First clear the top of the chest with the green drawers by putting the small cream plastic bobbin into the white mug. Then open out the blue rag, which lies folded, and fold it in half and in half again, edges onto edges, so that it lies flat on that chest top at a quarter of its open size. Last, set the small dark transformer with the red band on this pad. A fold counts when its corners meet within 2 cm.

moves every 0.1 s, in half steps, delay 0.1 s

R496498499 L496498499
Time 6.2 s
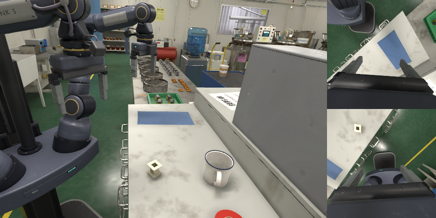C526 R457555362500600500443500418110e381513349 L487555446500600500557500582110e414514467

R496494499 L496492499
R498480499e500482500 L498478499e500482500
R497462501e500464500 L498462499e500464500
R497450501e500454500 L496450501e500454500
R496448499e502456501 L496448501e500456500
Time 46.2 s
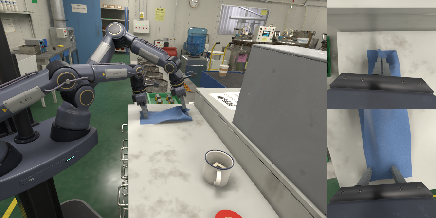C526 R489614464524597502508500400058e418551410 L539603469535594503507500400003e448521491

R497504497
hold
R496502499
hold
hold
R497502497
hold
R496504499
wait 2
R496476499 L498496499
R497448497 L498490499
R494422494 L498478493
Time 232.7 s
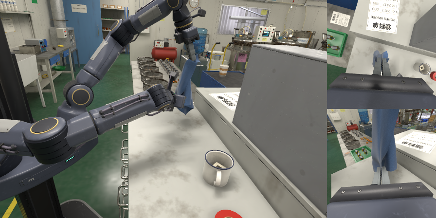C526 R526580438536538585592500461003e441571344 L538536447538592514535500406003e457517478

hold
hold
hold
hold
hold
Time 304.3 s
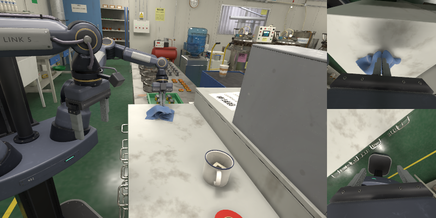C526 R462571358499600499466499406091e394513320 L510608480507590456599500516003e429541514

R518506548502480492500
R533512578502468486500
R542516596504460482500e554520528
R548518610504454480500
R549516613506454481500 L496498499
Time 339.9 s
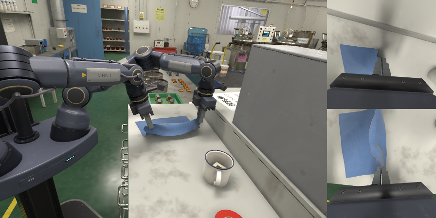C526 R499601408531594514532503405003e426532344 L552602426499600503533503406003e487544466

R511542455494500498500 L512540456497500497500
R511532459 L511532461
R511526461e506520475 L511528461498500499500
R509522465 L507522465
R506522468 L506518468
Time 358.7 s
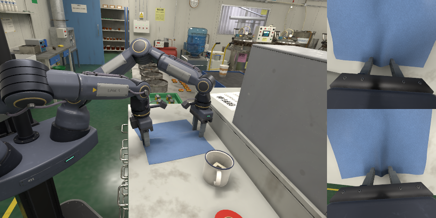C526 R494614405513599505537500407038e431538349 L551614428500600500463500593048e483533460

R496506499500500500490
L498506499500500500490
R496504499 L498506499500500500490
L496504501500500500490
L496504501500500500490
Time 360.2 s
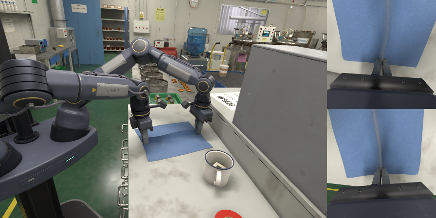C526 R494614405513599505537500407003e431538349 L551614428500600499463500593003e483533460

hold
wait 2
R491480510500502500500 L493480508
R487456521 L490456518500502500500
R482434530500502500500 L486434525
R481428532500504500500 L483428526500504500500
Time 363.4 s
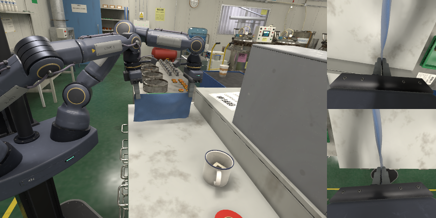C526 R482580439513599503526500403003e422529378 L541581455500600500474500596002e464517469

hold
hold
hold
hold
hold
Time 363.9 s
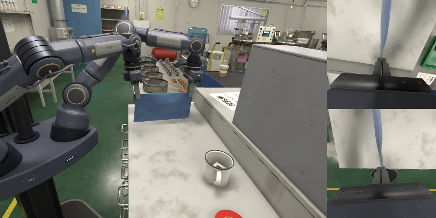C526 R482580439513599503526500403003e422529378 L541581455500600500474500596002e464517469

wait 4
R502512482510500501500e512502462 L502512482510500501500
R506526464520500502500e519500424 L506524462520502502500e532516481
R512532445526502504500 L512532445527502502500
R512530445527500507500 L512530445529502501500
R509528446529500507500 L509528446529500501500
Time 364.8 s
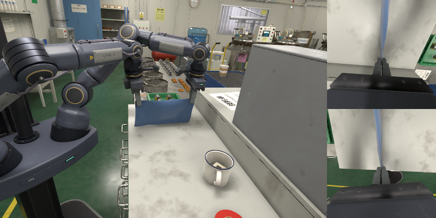C526 R484586431511598517525514404003e425529365 L543586447498599514475486596002e469519465

R509530446529500507500 L510528444528500503500
R511530447527500507500 L511530447530502504500
R510532451527500507500 L510532451528502503500
R509532454527500507500 L508532456527502502500
R508534456525500506500 L507532458527502502500
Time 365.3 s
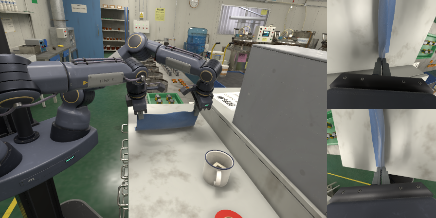C526 R488595417504590543523542412003e428536338 L547595433495591541477459588002e483529447

R506534462523500506500 L506530462525502502500
R505532466521500507500 L505530466522502503500
R504530468519500506500 L504530470520502502500
R506528470520500504500 L506530470522502503500
R505528472520500504500e505556458 L505526472520502502500
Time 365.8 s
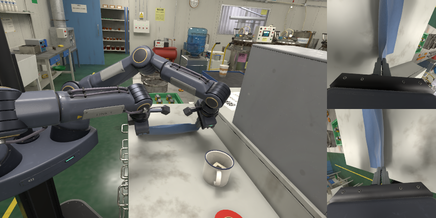C526 R490604408499580560521559422003e429547325 L550604424493580559479441578002e489540432

R505526472520500504500 L503524472518502502500
R504520474518500504500 L504520476518502502500
R502518475518500504500 L502518475518502502500
R501516477517500506500 L504516476518502502500
R503514478515500505500 L501512477516502501500
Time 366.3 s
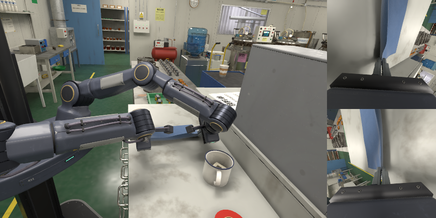C526 R492610401496569572518572433003e429560316 L551610417493569572482428567002e492552418

R502506486 L500506487
R497502495
L496496501500500500500
L496498501
hold
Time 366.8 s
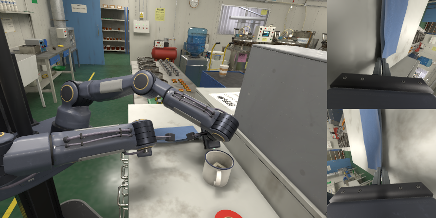C526 R492611399495566575517574435003e429562315 L552611415493566574483426565002e492555415

R498498499501500498519 L497498501500500500519
R496496499 L496496501
R496494499500500500500 L496494501
hold
R497496501 L497494501
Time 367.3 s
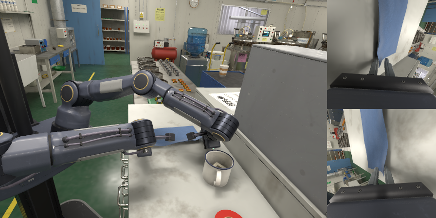C526 R492610399495566575517574435022e428562315 L552610415493566574483426565021e492555415

hold
R496496499 L496494499
R496496499
hold
hold
R502490488490498497500 L499490489490498499500
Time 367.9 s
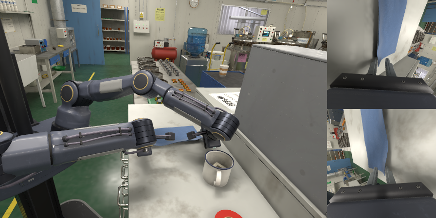C526 R492610399495566575517574435022e428562315 L552610415493566574483426565021e492555415

R504484474478498495500 L504484476478498497500
R506476470469500492500 L503476472468496494500
R503472478465500491500 L501474477464496494500
R504468489461500489500 L497470489459496495500
R502468501459500489500 L493468502457496496500e496452577
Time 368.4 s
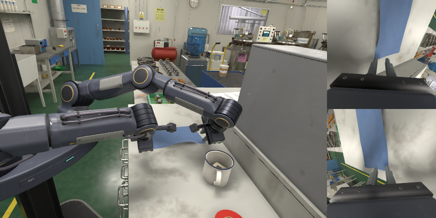C526 R494605394499582558522556420022e427548321 L553605410493582556478444580021e491547421

R500468513458500488500 L488468511456498494500
R499470523455500489500 L484470518454498493500
R500470525455500489500 L481470519456498494500
R500468525458500488500 L481468519455498496500
R499472521463500490500 L482472517459498495500
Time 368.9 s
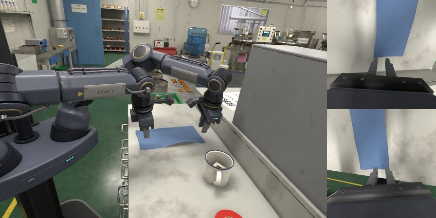C526 R495598398507596526525523406022e427535337 L551598413497597523475477594021e487535442

R499476516469500492500 L485476514468498496500
R499486508481500494500 L491484508482500498500
L496492501
hold
hold
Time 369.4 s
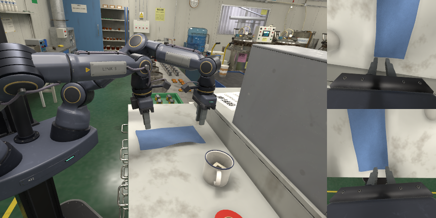C526 R496593401514599504526500403022e426530350 L548594416500600500474500597021e481528455

hold
hold
R496500501
R496502501
hold
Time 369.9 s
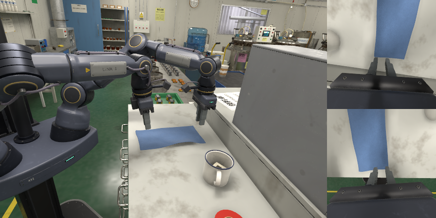C526 R495593402513599504526500404022e426530350 L548594416500600500474500597021e481528455

hold
hold
R484488478499504502540 L487498500500510500540
R470474450499510504540e480482460 L477496501500520500540
R453460419500518506540e462470435 L464492501500532500540
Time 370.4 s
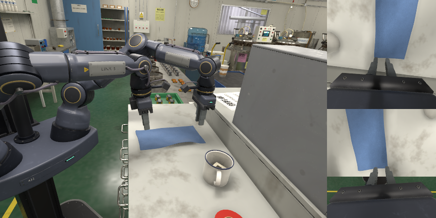C526 R493591397512599503523500403024e424528346 L547594416500600500481500598027e480527456

R443452399500522506540 L456492500500542500540
R437448389499522508536 L451492501498546499540
R439452390499522508500 L451494503498546499540
R449464405500520506500 L455496502500548500540
R459474421500516506500 L462500500500554500500
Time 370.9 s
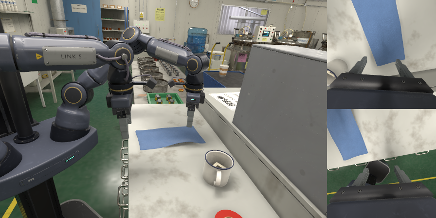C526 R479580370507600501504501400074e408518328 L535592416500600500521500598099e472521462

R466482430500514506500e465492465 L464500501500560500500e487496519
R469486433498514506500e469494467 L464502501500568500500e489498522
R471488436499512504500 L462502500500570500500e487496519
R473488436499512504500 L460504500500570500500e486494517
R471492434501512504500 L460504501500570500500e486496518
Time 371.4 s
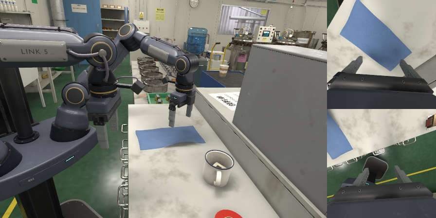C526 R472576353503600500492501400074e398515320 L526594416500600500573500568110e468519467

R473492436501512504500 L461504502500568500500
R476492444499512504500 L466504500500560500500
R480494453499510504500 L472504501500552500500
R488496473 L483502501500530500500
R495498490
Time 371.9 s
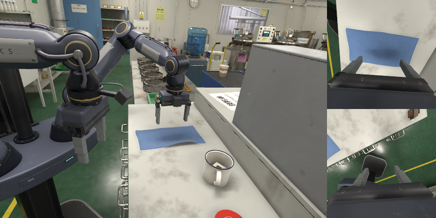C526 R467575340500600500483500401074e392514317 L519595417500600500596500527110e465518470

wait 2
L496498501500500500500
hold
L497508501
L497528501
L499548502
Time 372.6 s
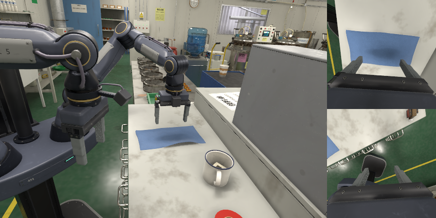C526 R467575339500600500483500401074e392514316 L519596417500600500597500526110e465519471

L499556502
L497552501
L498542499
L498534499
L498532499e518520504
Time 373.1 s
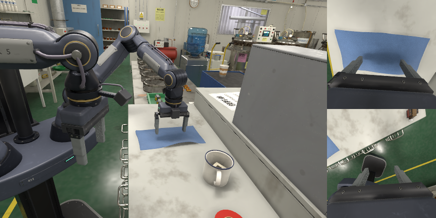C526 R467575340500600500483500401074e392514316 L519609417500600500597500526110e469522471

L496522499500500500500
hold
hold
hold
L497500501
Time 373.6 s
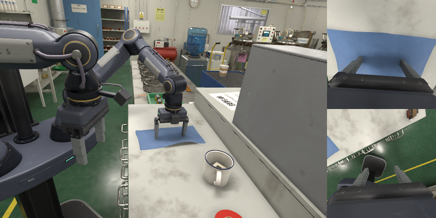C526 R467575340500600500483500401074e392514316 L519614417500600500597500526110e472525472

L497504501
L498506499
L498506499
L498508499
hold
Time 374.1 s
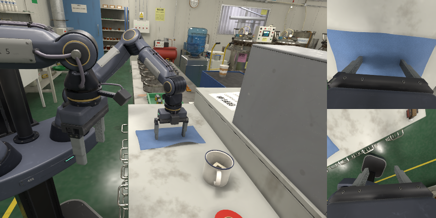C526 R467575340500600500483500401074e392514316 L519614417500600500597500526110e472525472

L498506499
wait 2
L496506501500500500490
L498506499500500500490
L498506499500500500490
hold
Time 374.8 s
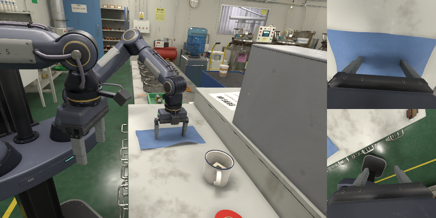C526 R467575339500600500483500401074e392514316 L519614417500600500597500526103e472525471

L496506501500500500490
L497506501500500500490
L497504501500500500490
L497506501500500500490
L495506503500500500490
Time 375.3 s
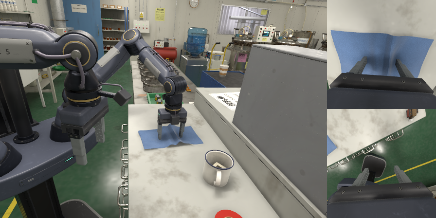C526 R467575339500600500483500401074e392514316 L519614417500600500597500525081e472525471

L496506501500500500490
L497506501502500501490
L497506501502500501490
L497506503500500500490
hold
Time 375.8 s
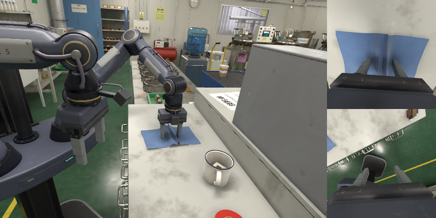C526 R467575339500600500483500401074e392514316 L519614417500600500597500525055e472525471

L497506501
hold
hold
L497506503
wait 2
L497506503500500500540
L497504503500500500540
L497504503502500501540
L497506501502500501540
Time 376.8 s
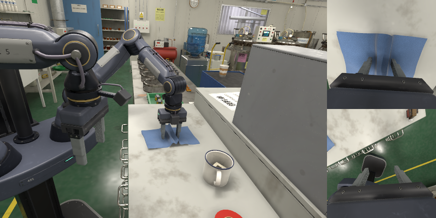C526 R467575339500600500483500401074e392514316 L519614417500600500597500525057e472525471

L497504501500500500540
L496504501500500500539
hold
hold
L497506501
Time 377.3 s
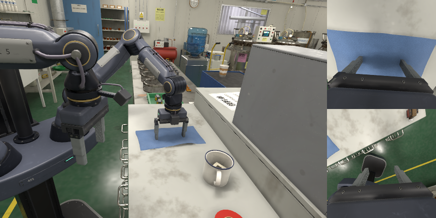C526 R467575339500600500483500401074e392514316 L519614417500600500597500525110e472525471

hold
L497504501
hold
hold
hold
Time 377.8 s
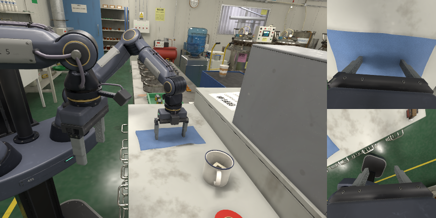C526 R467575339500600500483500401074e392514316 L519614417500600500597500525110e472525471

hold
hold
hold
L497506501
hold
L497504501
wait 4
L497496501
L497488501
